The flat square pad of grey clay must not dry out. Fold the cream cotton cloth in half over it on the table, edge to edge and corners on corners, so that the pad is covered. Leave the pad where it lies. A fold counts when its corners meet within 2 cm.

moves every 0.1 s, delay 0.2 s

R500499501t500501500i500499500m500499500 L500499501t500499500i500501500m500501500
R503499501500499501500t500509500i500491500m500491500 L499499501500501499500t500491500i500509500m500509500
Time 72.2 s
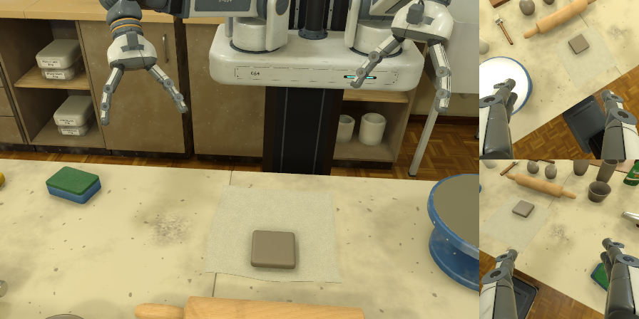C536 R452601432523573435408495462126t500425646i512574647m488574647e454562490 L566583418475590465422502562126t500575645i512426647m488426647e584538462

R506499500501496503500t500512500i500488500m500488500 L497500502499504498500t500488500i500512500m500512500
R511500500502493505500t500511500i500489500m500489500 L495502502499506496500t500489500i500511500m500511500
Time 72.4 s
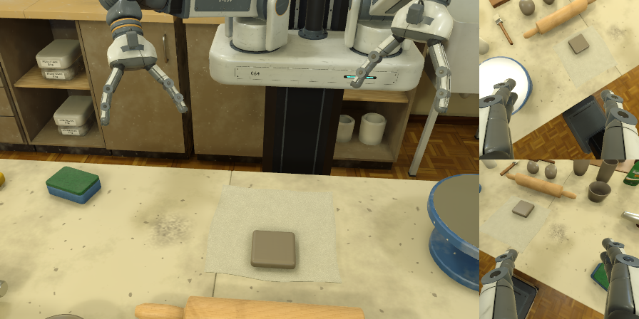C536 R453601432523573436408495462126t500427646i512571647m488571647e455562490 L565583418475590465422502562126t500573646i512428647m488428647e584538462

R513501499503491507500t500508499i500490499m500490499 L493504503499508495500t500491500i500511500m500511500
R516503499504491507500t500507500i500489500m500489500 L491505503499509495500t500493500i500511500m500511500
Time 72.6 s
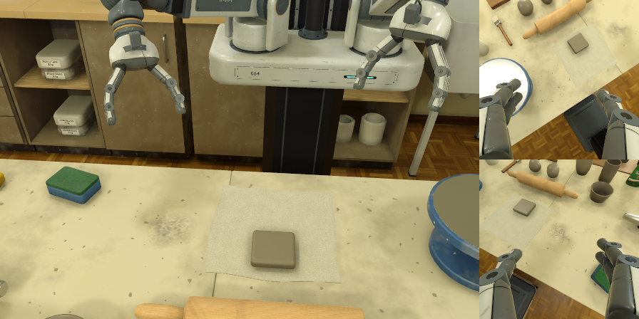C536 R454601432523575438410492458109t500436646i512562647m488562647e456561489 L564584418476591465424505565110t500564646i512437647m488437647e583538462

R516504499504490508500t500506500i500489500m500489500 L492507504499510495500t500494500i500511500m500511500
R516505500504490508500t500506500i500488500m500488500 L492509504499510494500t500494500i500511500m500511500
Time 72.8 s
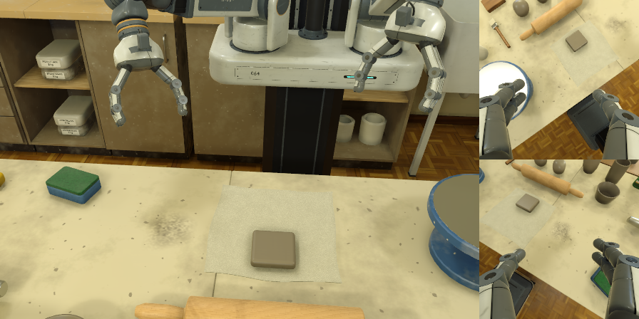C536 R457602432523577441413489452099t500440646i512557647m488557647e458560487 L563585419477591466429508570099t500560646i512443647m488443647e581539462

R515505500503490508500t500507500i500489500m500489500 L492510504499510494500t500494500i500511500m500511500
R515506500503490507500t500507500i500489500m500489500 L491511503499509494500t500493500i500511500m500511500
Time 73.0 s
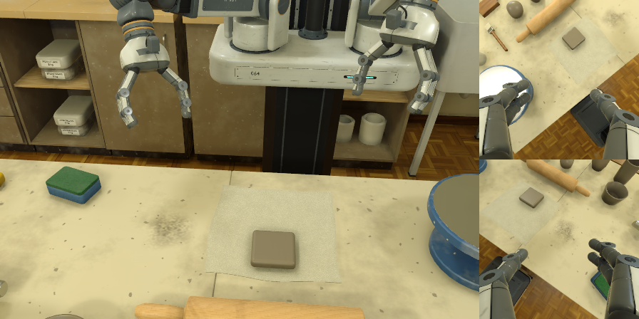C536 R461603432522580445418486445089t500444646i512550647m488550647e461560485 L561587419478592467434511575090t500556646i512449647m488449647e579540462

R516507500504490507500t500508500i500488500m500488500 L491512503499509495500t500492500i500512500m500512500
R516508499504490507500t500509500i500488500m500489500 L491513503499509495500t500491500i500512500m500512500
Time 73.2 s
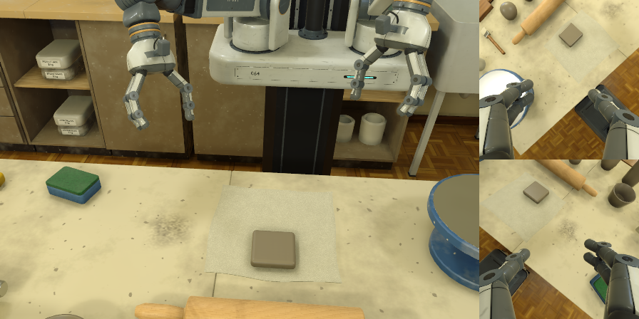C536 R464605432522583448422483440079t500448646i512544647m488544647e463560484 L559589420480593468440514579080t500553646i512456647m488456647e576542462

R516508499503490508500t500509500i500495500m500495500 L492514504499509494500t500491500i500505500m500505500
R516509499503490508500t500509500i500495500m500495500 L492516504499510494500t500491500i500505500m500505500
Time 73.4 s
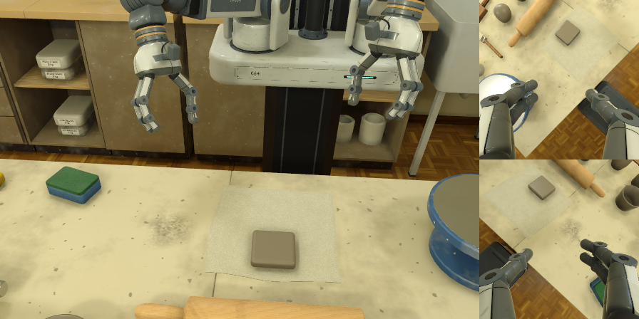C536 R467607432521585452428481434067t500452646i512537647m488537647e466560482 L557592420481593469446517582068t500548646i512463647m488463647e574544462

R516510500504490507500t500509500 L492516504499510494500t500491500
R516510500504490507500t500502499i500496499m500496499 L492517503499509495500t500500499
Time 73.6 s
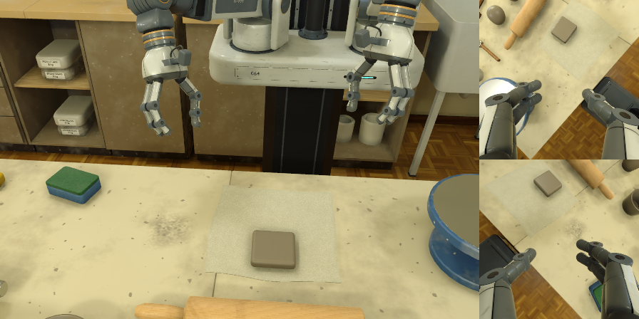C536 R470609431519587455434478428059t500458646i512534647m488535647e469561480 L556595421483594469452520586060t500542646i512465647m488465647e572547463

R516511500504490507500t500510498i500490498m500490498 L491518503499509495500t500493499i500508499m500508499
R516511500503490508500t500502500i500499500m500499500 L491519503499510494500t500496500i500501500m500501500
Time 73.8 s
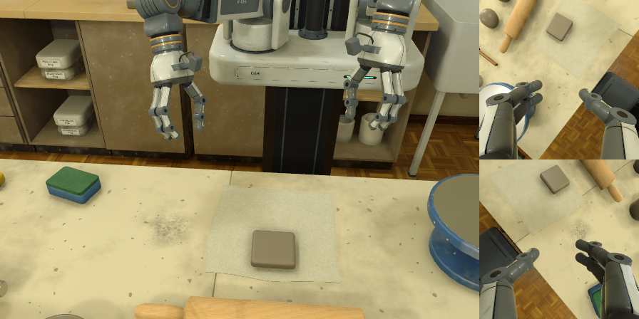C536 R473611431518589459440477423053t500462646i512532647m488532647e472562478 L554599422485594470459522588054t500538646i512467647m488467647e570549463

R516512499503490508500t500510499i500495499m500494499 L491519504499510494500t500492499i500505499m500505499
R516512499503490508500t500501501i500505501m500505501 L492520504499509494500t500497500i500497500m500497500
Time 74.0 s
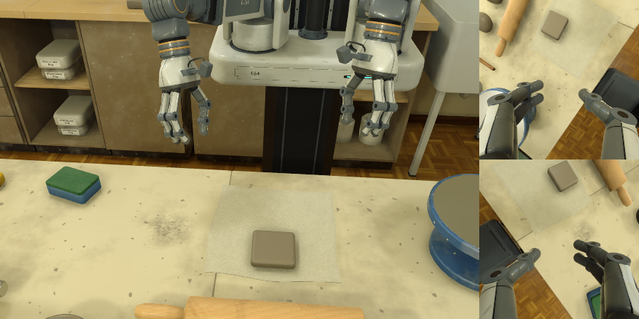C536 R476614431516591463447476419044t500466645i512527646m488527646e476563477 L552603422487594470466524591048t500536645i512471647m488471647e568552463

R516513499504490507500 L492521504499509495500
R516513500504491507500 L491522503499509495500
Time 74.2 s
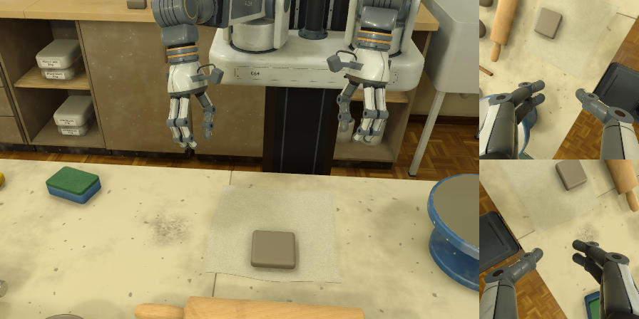C536 R479616431513593466454475415041t500469645i512528646m488527646e479564475 L551607423489595470473526593045t500533645i512471646m488471646e566556464

R516514500504491507500m500502500 L491522503499510495500
R516514500503490508500 L491523504499510494500
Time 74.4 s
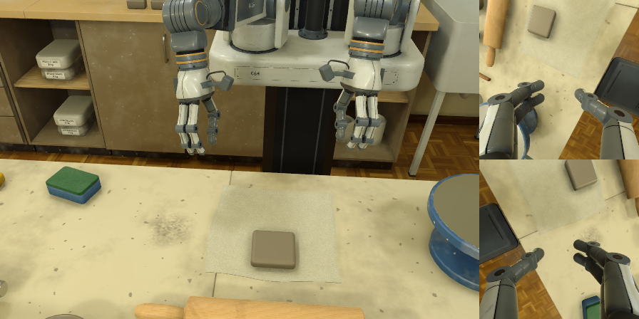C536 R482619431511594469461476411047t500468646i512531647m488531647e483566473 L549612423490595470480528594047t500533645i512468646m488468646e564559465

R516515499503490508500 L492524504499509494500
R516515500503490507500 L492524504499509494500
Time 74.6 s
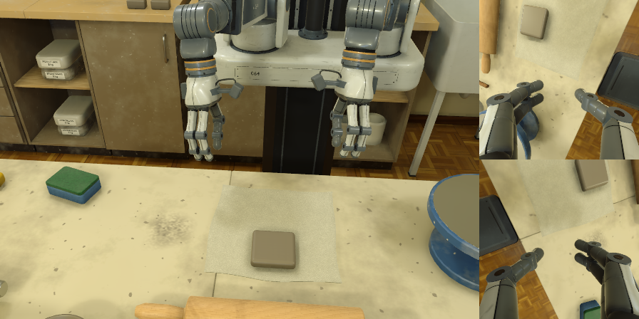C536 R485623431508596472469476408047t500467646i512532647m488532647e487568472 L547617424492595470488529595048t500533645i512468646m488468646e561563465

R515515500503491507500 L492524503499509495500
R513514500503492506500 L492522503499508496500
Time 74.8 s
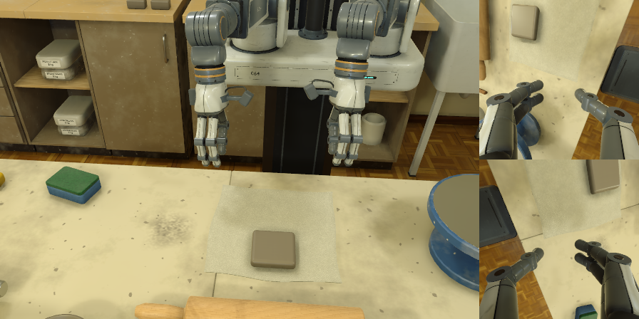C536 R488626431505597475476476406047t500467646i512532647m488532646e491570470 L545622425494595470495530595048t500533645i512468646m488468646e559567466

R512512500503493506500 L494519503499507496500
R509509500502494504500 L495515502499505497500
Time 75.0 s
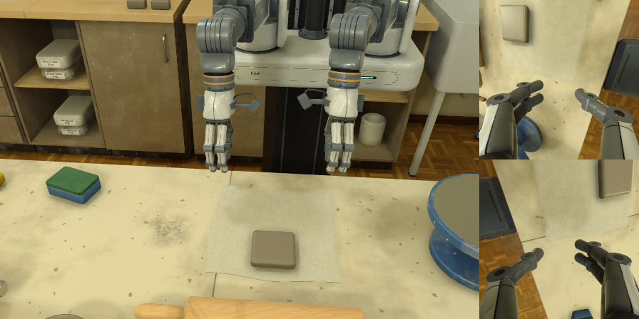C536 R491629431501597477483477404047t500467646i512532647m488532646e494572469 L544627425495595470502530595048t500533645i512468646m488468646e557571466

R507507500501495503500 L496511502500504498500
R504503500501497502500 L498506501500503499500
